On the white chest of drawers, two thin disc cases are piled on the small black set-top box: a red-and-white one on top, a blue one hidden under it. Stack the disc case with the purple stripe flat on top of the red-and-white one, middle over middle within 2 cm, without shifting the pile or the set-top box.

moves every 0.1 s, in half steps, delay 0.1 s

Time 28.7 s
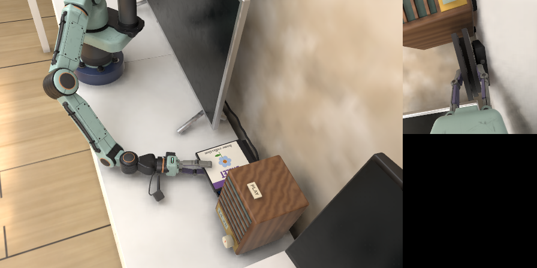C552 R526702375600502500498600498029e432662404

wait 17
R498500499
R497500496500504500500
R495500493500504500505
hold
hold
hold
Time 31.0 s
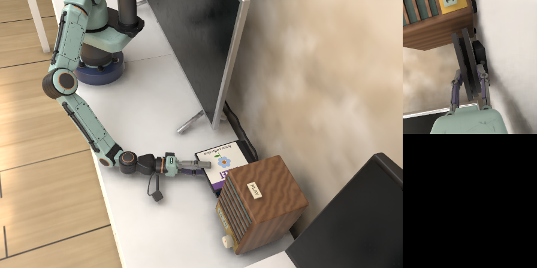C552 R525702374600502499498600498029e432662404

hold
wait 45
R500500500500502500515
R500500500500500500503
R500500500500500500511
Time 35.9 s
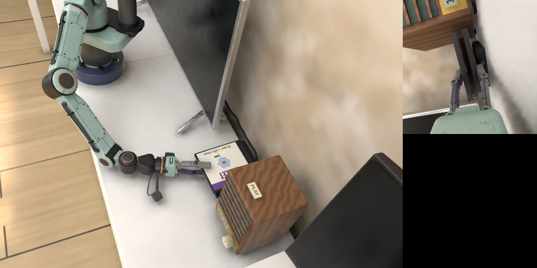C552 R525702374600502498498600498029e432662404

R500502500499500502500
hold
hold
hold
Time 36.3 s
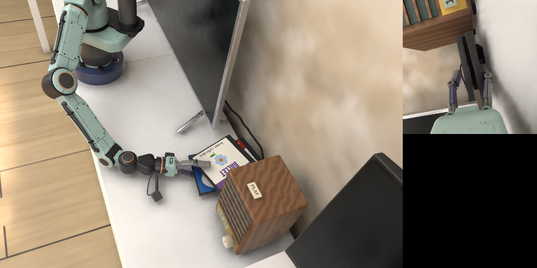C552 R525702374600503498497600498040e432662404

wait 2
R496500500
R489502499
R476502499
R463502497
R455500495
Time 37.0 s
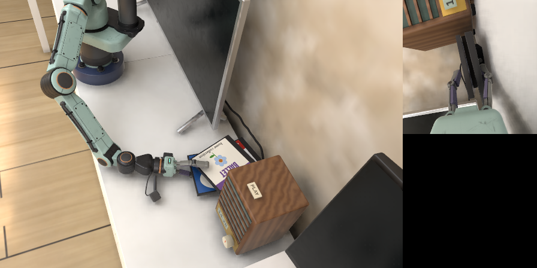C552 R523703374600503498497600498040e431662404

R452500493500500500503
R456500489500498500500
R462498483500496500493
R478496473500494500500
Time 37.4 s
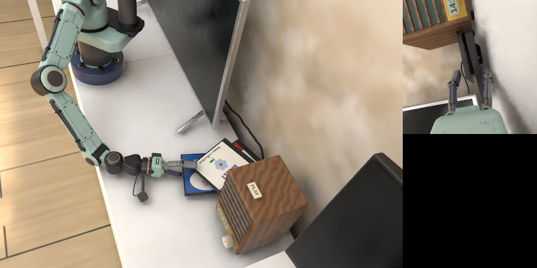C552 R515702373600503498497600498043e425661404

R493492465500492500489
R508492466500490500500
R517494471500490500500
R522498482500492500500
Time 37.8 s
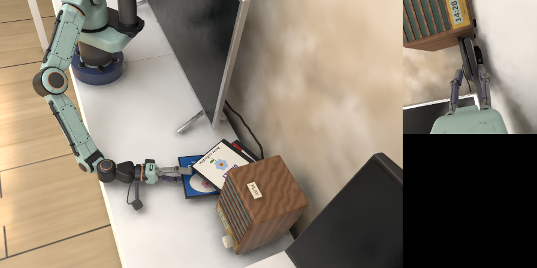C552 R513701368600503503498600498033e427663405

R522498491
R521498499
R520498501
R519498498
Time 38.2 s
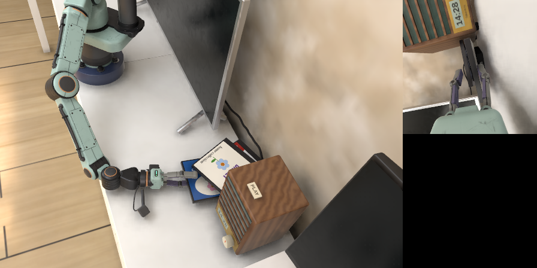C552 R517701365600503507498600498033e432666405

R519500498
R519500498
R519500498
R521498499
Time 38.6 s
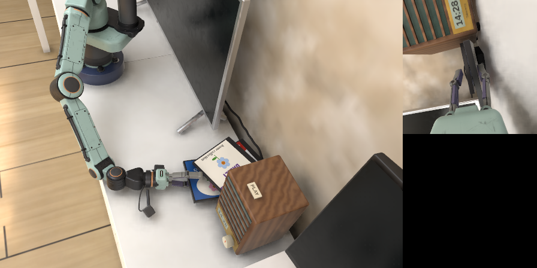C552 R520701365600503507498600498033e435667405

R521498499
R521498499
R519498498
R519498498
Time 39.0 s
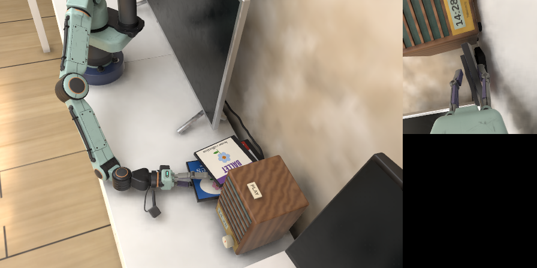C552 R523701365600503507498600498032e438668406

R516498499
R516500499
R512500499
hold
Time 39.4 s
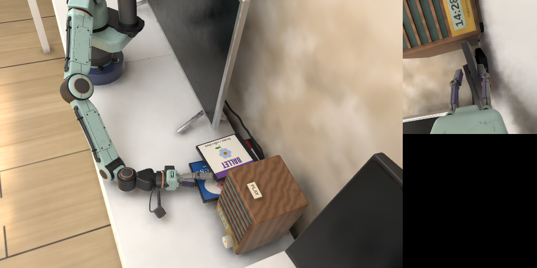C552 R526700365600503507498600498033e441668406

hold
R502500501
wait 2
R495500502
R490500502500500500492
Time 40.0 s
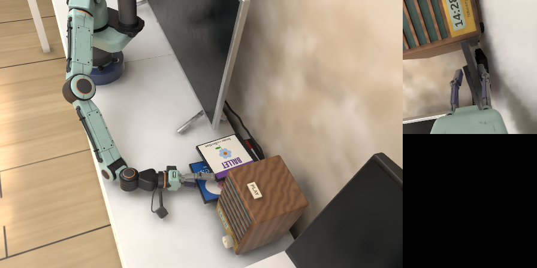C552 R527701365600503507498600498033e442669406

R488502501501500503500
R493504501500500504486
R496506498
R500508500499500502492
